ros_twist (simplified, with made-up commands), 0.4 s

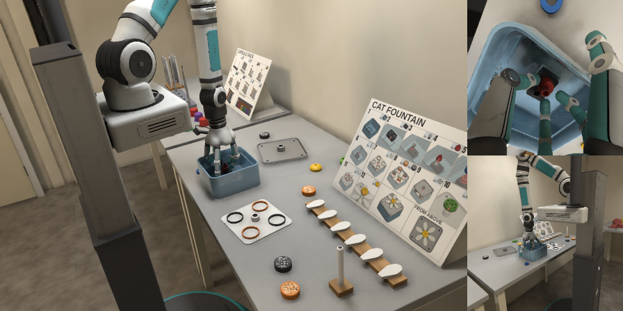R 324 113 60, 0 0 -100, 93 -38 0, 35, tips 0 -26 147, 89 -29 145, 15 21 146, -14 20 146, -89 -29 145. Base. Camera -122 -983 686, 36 82 -45, 87 -46 -14

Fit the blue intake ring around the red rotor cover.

twist: {linear: {x: 0.001, y: 0.000, z: 0.034}, angular: {x: 0.00, y: 0.00, z: 0.00}}
gripper: {position: 0.036}
thumb: {thumb_x: 0.000, thumb_y: 0.000, thumb_z: 0.000}
index: {index_x: 0.000, index_y: 0.000, index_z: 0.000}
middle: {middle_x: 0.000, middle_y: 0.000, middle_z: 0.000}
ring: {ring_x: -0.001, ring_y: 0.002, ring_z: 0.002}
little: {little_x: 0.000, little_y: 0.000, little_z: 0.000}
cmd_vel: {linear: {x: 0.000, y: 0.000}, angular: {z: 0.000}}
